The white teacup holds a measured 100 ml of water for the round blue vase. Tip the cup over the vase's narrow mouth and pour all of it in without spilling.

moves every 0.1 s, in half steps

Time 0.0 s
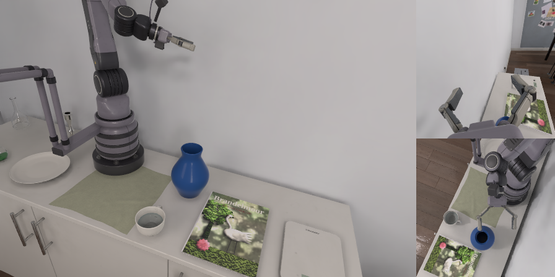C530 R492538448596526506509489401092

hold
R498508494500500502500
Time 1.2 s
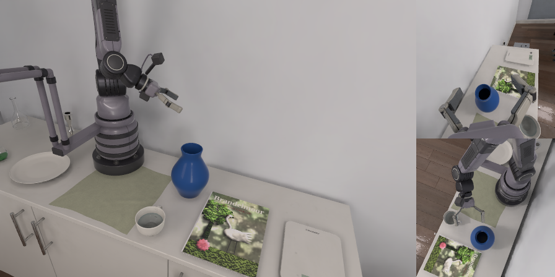C530 R485576422583554514520493402092

R477592445499494518500
R475592445499494516500
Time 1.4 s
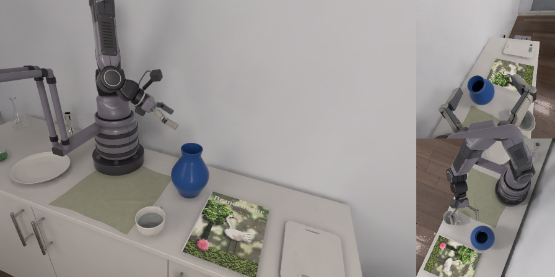C530 R483586416579559516523495403092

R475590447499496516500
R475590447499496516500
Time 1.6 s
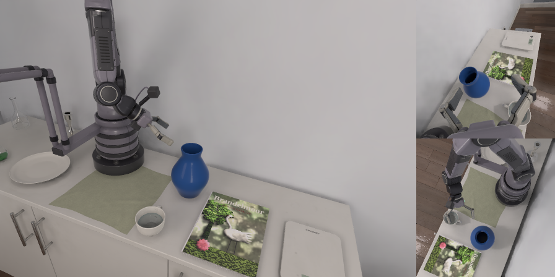C530 R480595411576563517525496403092

R475592447497496516500
R475592449497494516500
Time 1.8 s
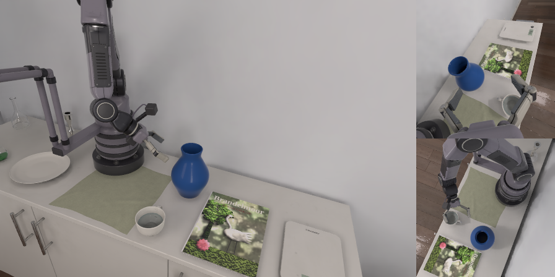C530 R477605405572567517527496404092

R475592449499494516500
R477592451499496516500
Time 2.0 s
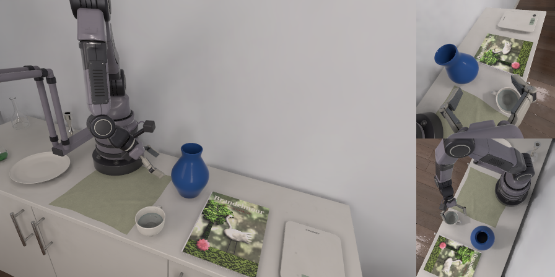C530 R475615399567571519529498404092

R476596453497496516500
R478592457497496514500
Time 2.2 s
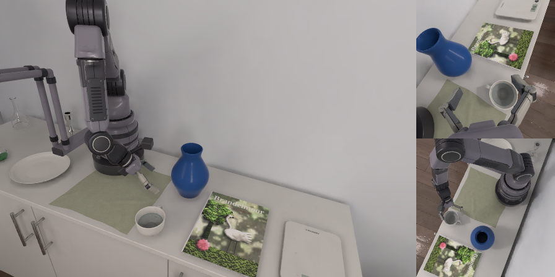C530 R473622396564574519530499405092

R480590459497496514500
R484578465497496512500
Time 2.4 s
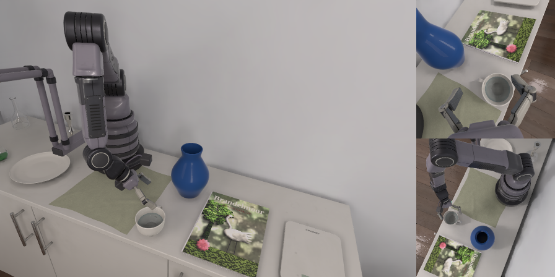C530 R470633390559578520533500405092

R485562473497498510500
R489546481498498508500
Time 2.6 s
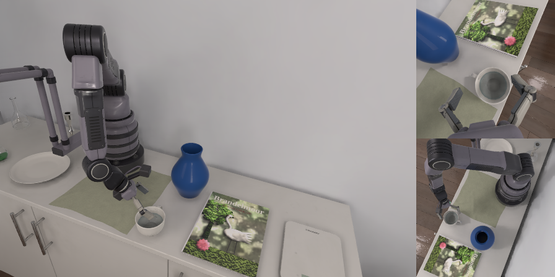C530 R469640388556580520533500406092

R495530488
R498516494
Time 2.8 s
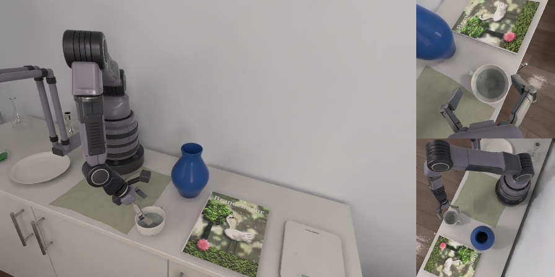C530 R469642387556581520534500406092

hold
hold
R500502500
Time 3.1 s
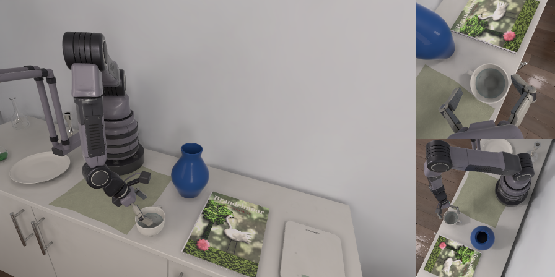C530 R469643387556581520534500406092

R502508498
R504518498
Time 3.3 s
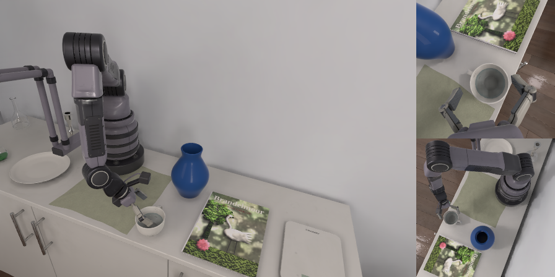C530 R469643386556581520534500406092

R508534498
R510548499
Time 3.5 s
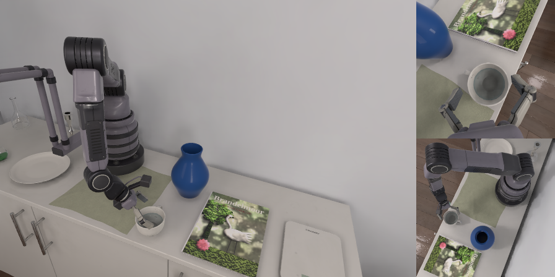C530 R469647386555581520534500406092

R510550499
R510544501
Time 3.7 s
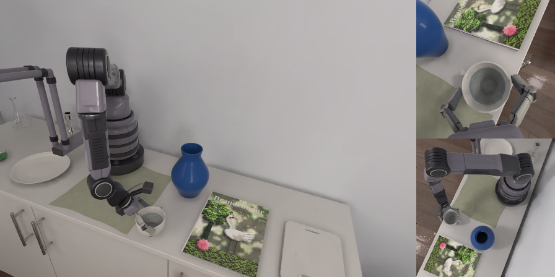C530 R470652386555581520534500406092

R508536502
R504528502
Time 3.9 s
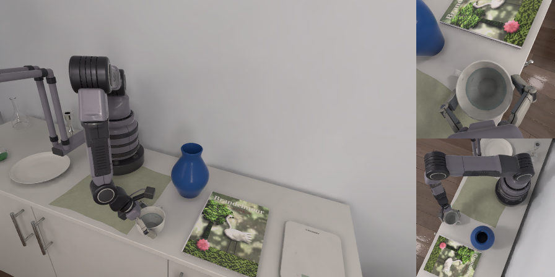C530 R471656386555581520534500406092

R502520502
R502512500
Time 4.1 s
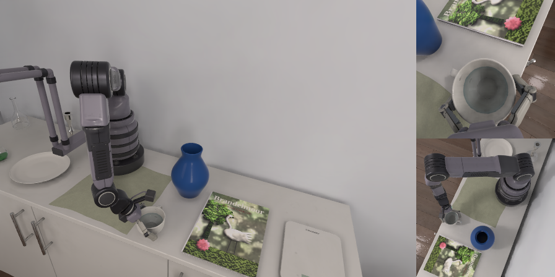C530 R472658386555581520534500406092

R502506500
hold
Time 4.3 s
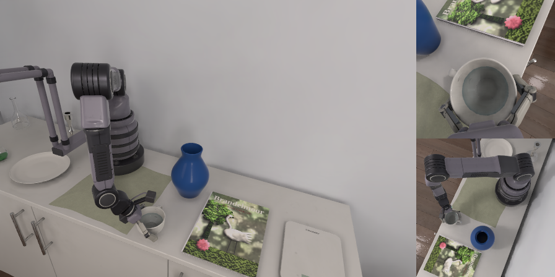C530 R472659386555581520534500406092

hold
R500500500500500500460
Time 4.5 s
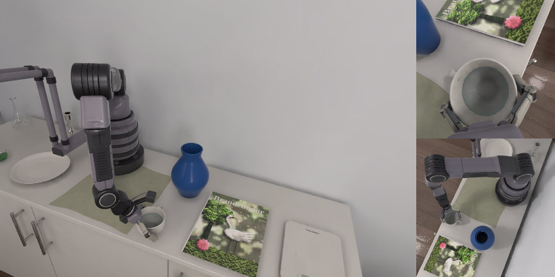C530 R472659386555581520534500406092

R500500500500500500460
R500500500500500500460
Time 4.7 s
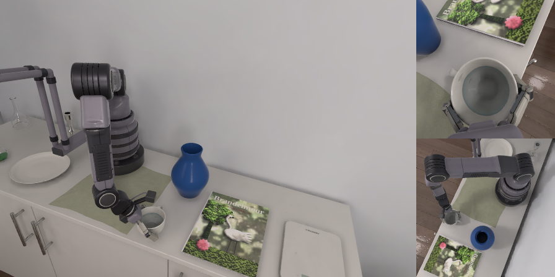C530 R472659386555581520534500406085

R500500500500500500460
R500502500500500500460
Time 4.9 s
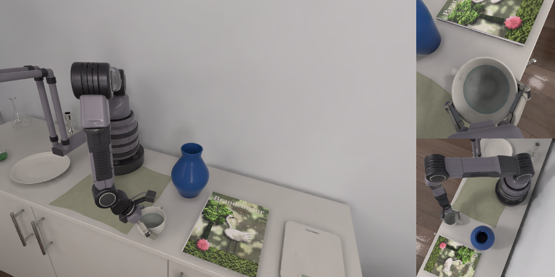C530 R472658386555581520534500406082

R500504500500500500490
R500504500500500500490
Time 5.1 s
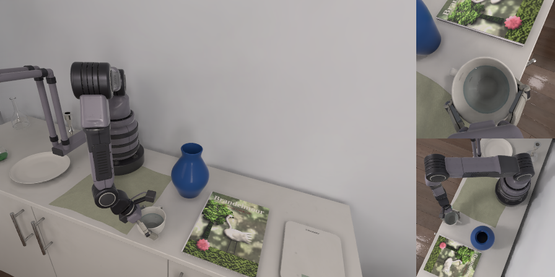C530 R472658386555581520534500406082

R502504500500500500490
hold
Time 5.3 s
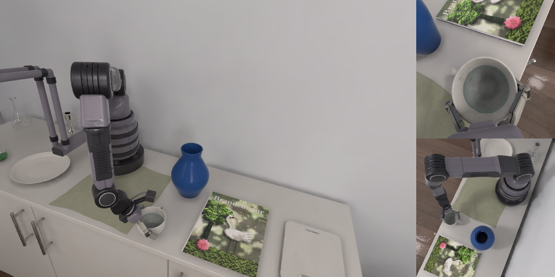C530 R472658386555581520534500406082

hold
hold
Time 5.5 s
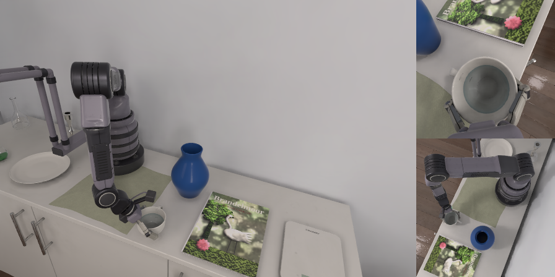C530 R472658386555581520534500406082

hold
R500496502
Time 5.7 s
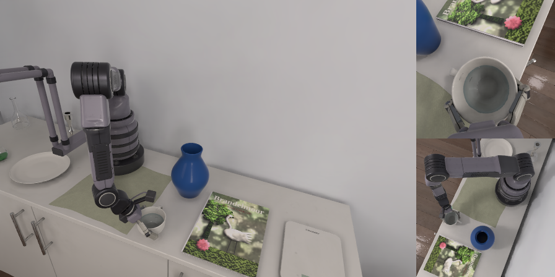C530 R472658386555581520534500406082

R502484502500498500500
R504464506500492500500
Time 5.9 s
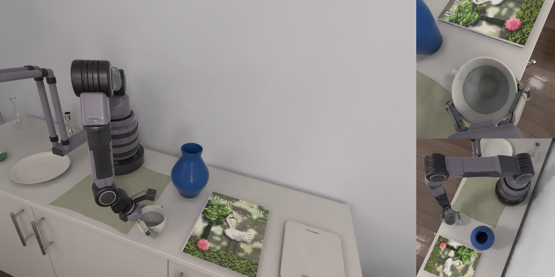C530 R472656387555581520535500406082

R503448512500488500500
R505432524500484500500
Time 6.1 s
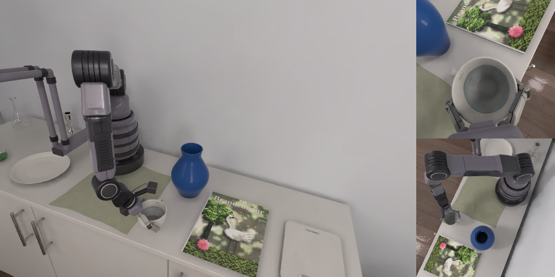C530 R472651388554581523539500408081

R510420535500480500500
R514414545502476500500
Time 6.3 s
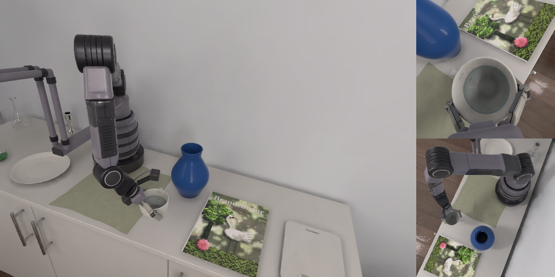C530 R474642393552581527546500411081

R515416551502476500500
R515418555500476502500
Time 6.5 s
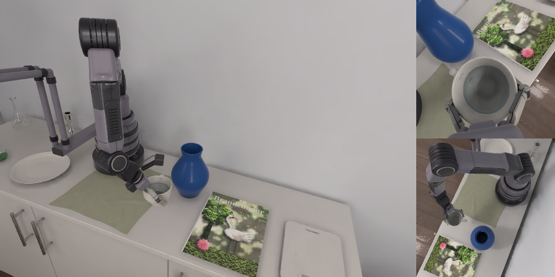C530 R475633398549581532554500416081

R515420557500476502500
R515422559500476504500
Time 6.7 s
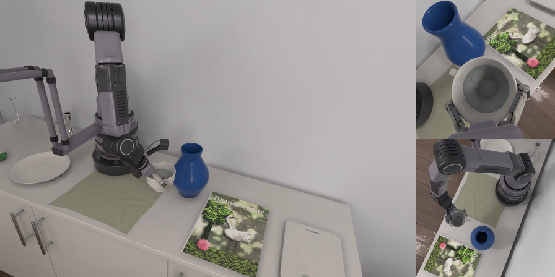C530 R477625404546582535561500421081

R517426561497476510500
R517432563495476516500
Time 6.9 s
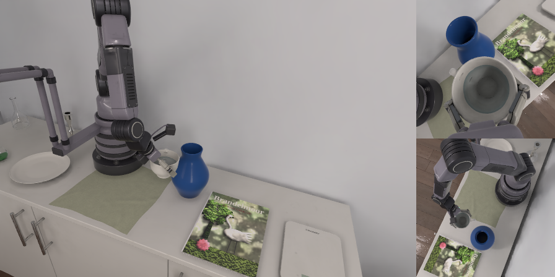C530 R479618411539584538568502426081

R519438563493478520500
R517450559491480520500
